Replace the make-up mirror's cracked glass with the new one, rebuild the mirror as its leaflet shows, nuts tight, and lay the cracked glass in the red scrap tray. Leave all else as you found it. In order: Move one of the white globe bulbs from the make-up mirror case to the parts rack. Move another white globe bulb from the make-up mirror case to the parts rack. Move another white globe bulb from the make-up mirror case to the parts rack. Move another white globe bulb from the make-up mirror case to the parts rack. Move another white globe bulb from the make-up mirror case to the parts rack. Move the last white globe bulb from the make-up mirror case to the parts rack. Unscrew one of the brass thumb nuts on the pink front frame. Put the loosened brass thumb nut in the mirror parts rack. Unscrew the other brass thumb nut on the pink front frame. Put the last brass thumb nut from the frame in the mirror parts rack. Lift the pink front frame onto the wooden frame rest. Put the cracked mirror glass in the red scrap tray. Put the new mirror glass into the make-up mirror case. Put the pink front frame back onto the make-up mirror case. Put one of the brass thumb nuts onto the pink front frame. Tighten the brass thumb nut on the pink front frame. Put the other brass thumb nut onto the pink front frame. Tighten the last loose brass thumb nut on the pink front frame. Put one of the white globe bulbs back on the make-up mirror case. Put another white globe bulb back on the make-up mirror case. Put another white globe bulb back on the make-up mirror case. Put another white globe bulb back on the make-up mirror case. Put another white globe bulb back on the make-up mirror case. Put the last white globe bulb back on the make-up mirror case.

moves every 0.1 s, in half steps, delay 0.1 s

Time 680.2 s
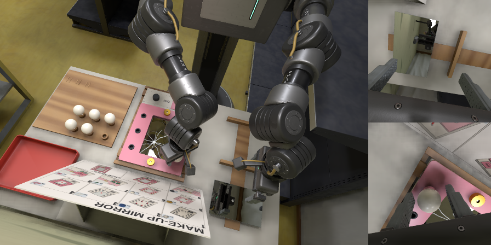C561 R512681315500600500415500448056e490595371 L565658292499600500527501596110e585589355

hold
hold
R500498500500500500494
hold
R500500500500500500494
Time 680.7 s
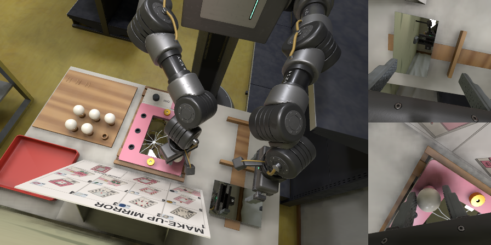C561 R511681315500600500415500448046e489595371 L565658292499600500527500596110e585589355

hold
R500500500500500500494
hold
R498500498500500500494
hold
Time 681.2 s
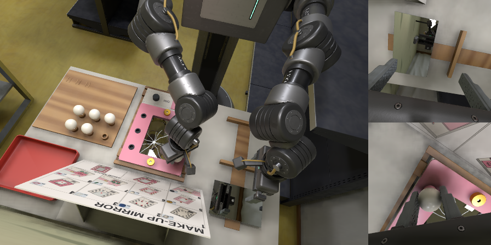C561 R512681315500600500415500448035e490595371 L565658292499600500527501596110e585589355

R498500498498500500494
hold
hold
R498496498
R498492498
R498488498
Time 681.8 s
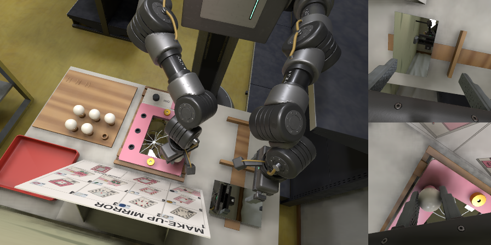C561 R512681315500600500415500448035e489595371 L565658292499600500527500596110e585589355

R498486498
hold
hold
hold
R498478498
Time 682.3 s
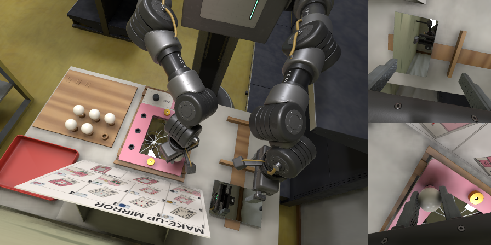C561 R512680315500600500415500448035e489594371 L565658292499600500527501596110e585589355

R494458501
R481446506
R464450514e468456511
R443464519502500500500
R425480524
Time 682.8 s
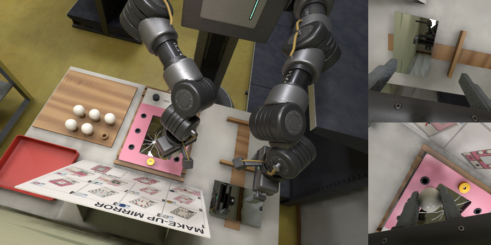C561 R506669317500600499415499448035e481584373 L565658292499600500527500596110e585589355

R416494526
R416502526
R418502526
R420500526
R418500526e435488529
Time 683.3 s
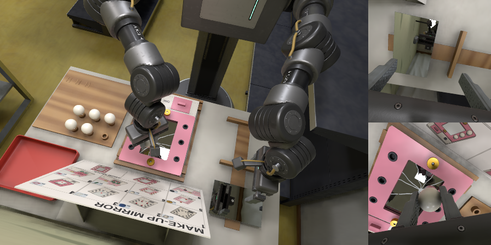C561 R484668323500600500415500448035e459582380 L565658292500600500527500596110e585589355

R416500526
R416500526
R416500526
R418500526
R424504527
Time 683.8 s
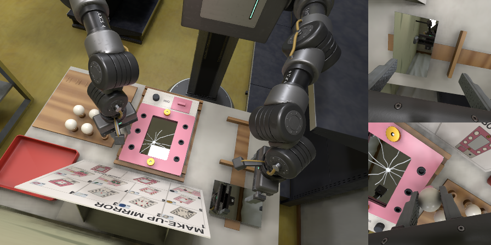C561 R461668330500600500415500448035e443581388 L565658292499600500527500596110e585589355

R433512523
R447522518e471508519
R466534512
R487538505
R498534500
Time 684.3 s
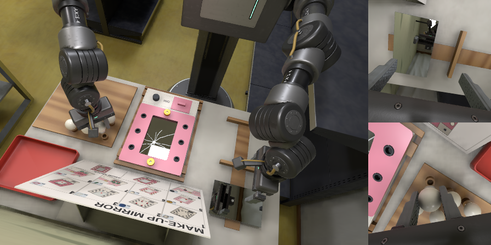C561 R446674335500600500415500448035e436584392 L565658292500600500527501596110e585589355

R502528500
R502516500
hold
hold
hold
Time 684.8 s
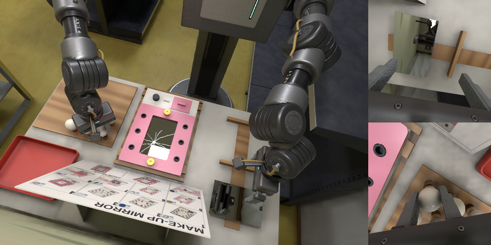C561 R447679335500600500415500448035e436587392 L565658292500600500527501596110e585589355

R500502502
R500504502
R502506500
R502508500
R502510500
R500510500
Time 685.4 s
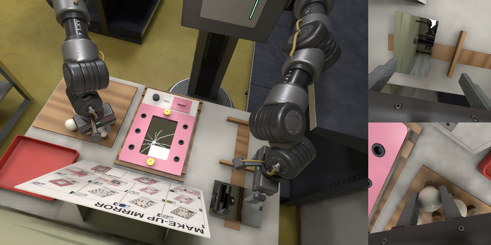C561 R447681335500600500415500448035e436588391 L565658292500600500527500596110e585589355

R500510500
R500510500
hold
hold
hold
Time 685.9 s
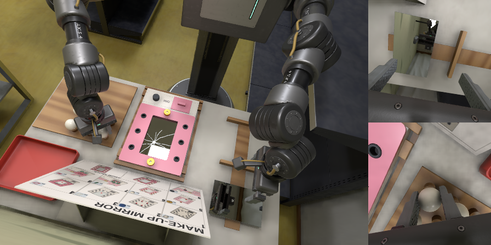C561 R447683335500600500415500448035e436590391 L565658292500600500527500596110e585589355

R500500500500500500521
R500500500
hold
hold
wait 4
R500478500
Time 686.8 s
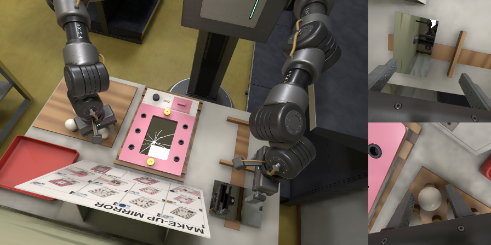C561 R447683335500600500415500448056e436590391 L565658292500600500527500596110e585589355

R502454502
R509438504500504500500
R521436510500510500503e503456512
R545452521500514500500
R568472532500518500496
